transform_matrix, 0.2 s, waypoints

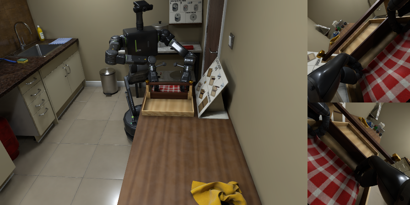R 525 -38 44, 10 -2 -99, 97 -20 10, 0, tips 17 44 122, 24 56 125, 6 55 124, -10 43 56, -22 41 51. L 612 152 41, 9 -6 -99, -79 60 -11, 0, tips 16 -44 122, 24 -57 125, 6 -57 125, -10 -43 56, -22 -42 51. Base. Camera 1888 -481 833, -81 25 -54, 32 95 -4
right matrix: 0.203 0.974 0.099 0.525 0.979 -0.202 -0.021 -0.038 -0.001 0.101 -0.995 0.044; gripper: 0.000; thumb: 0.017 0.044 0.122; index: 0.024 0.056 0.125; middle: 0.006 0.055 0.124; ring: -0.010 0.043 0.056; little: -0.022 0.041 0.051
left matrix: -0.603 -0.793 0.085 0.612 -0.798 0.600 -0.062 0.152 -0.002 -0.105 -0.994 0.041; gripper: 0.000; thumb: 0.016 -0.044 0.122; index: 0.024 -0.057 0.125; middle: 0.006 -0.057 0.125; ring: -0.010 -0.043 0.056; little: -0.022 -0.042 0.051
base: 0.000 0.000 0.000

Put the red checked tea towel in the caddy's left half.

right matrix: 0.203 0.974 0.100 0.527 0.979 -0.202 -0.021 -0.039 -0.001 0.102 -0.995 0.040; thumb: 0.017 0.053 0.119; index: 0.022 0.048 0.122; middle: 0.005 0.050 0.122; ring: -0.010 0.044 0.056; little: -0.021 0.041 0.051
left matrix: -0.602 -0.794 0.087 0.614 -0.799 0.599 -0.062 0.151 -0.003 -0.107 -0.994 0.037; thumb: 0.016 -0.055 0.118; index: 0.022 -0.050 0.123; middle: 0.005 -0.051 0.122; little: -0.021 -0.042 0.051
